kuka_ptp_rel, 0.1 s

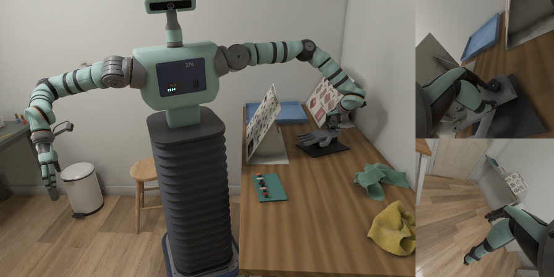R joints -46 70 36 126 84 -59 30, 284 -477 223, 0 0 -100, 100 0 0, 81, tips 13 -10 103, 18 89 104, 3 90 105. L joints 20 94 -77 63 -91 92 -47, 110 687 96, 1 0 -100, 96 28 0, 19, tips 13 -17 104, 13 -61 105, 5 -37 62. Torso joints 328. Base. Camera 1165 -184 676, -88 21 -42, 27 96 -8

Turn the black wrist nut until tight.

R: PTP_REL {A1 -0.01, A2 0.02, A3 0.02, A4 0.10, A5 -0.07, A6 -0.05, A7 0.14}
L: PTP_REL {A1 0.25, A2 -1.81, A3 -0.42, A4 -4.87, A5 -0.20, A6 1.43, A7 -3.59}
L: GRIP(18.9)
